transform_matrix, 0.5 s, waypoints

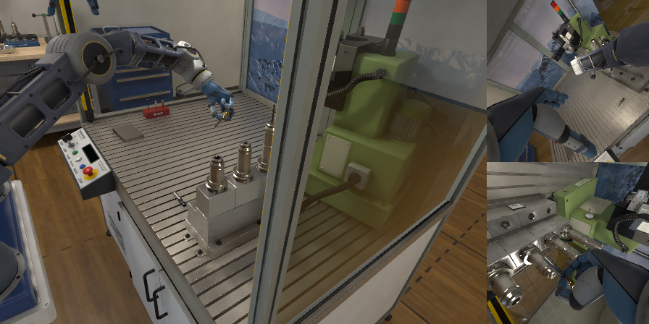R 817 2 383, -29 -78 -55, 95 -18 -24, 1, tips 15 28 90, 16 46 91, 6 38 54, -9 36 48. L 528 259 638, 0 0 -100, -100 0 0, 81, tips 13 10 103, 18 -89 104, 3 -89 105, -11 -90 102. Camera 352 -660 755, 54 65 -54, 80 -60 7
right matrix: -0.088 0.953 -0.291 0.817 0.599 -0.183 -0.779 0.002 -0.796 -0.243 -0.555 0.383; gripper: 0.001; thumb: 0.015 0.028 0.090; index: 0.016 0.046 0.091; middle: 0.006 0.038 0.054; ring: -0.009 0.036 0.048
left matrix: 0.000 -1.000 -0.002 0.528 -1.000 0.000 -0.001 0.259 0.001 0.002 -1.000 0.638; gripper: 0.081; thumb: 0.013 0.010 0.103; index: 0.018 -0.089 0.104; middle: 0.003 -0.089 0.105; ring: -0.011 -0.090 0.102

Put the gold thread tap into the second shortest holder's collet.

right matrix: -0.116 0.941 -0.317 0.845 0.495 -0.222 -0.840 -0.099 -0.861 -0.254 -0.440 0.404; gripper: 0.000; thumb: 0.015 0.032 0.089; index: 0.017 0.042 0.089; ring: -0.009 0.036 0.047
left matrix: 0.000 -1.000 -0.001 0.528 -1.000 0.000 0.000 0.258 0.000 0.001 -1.000 0.638
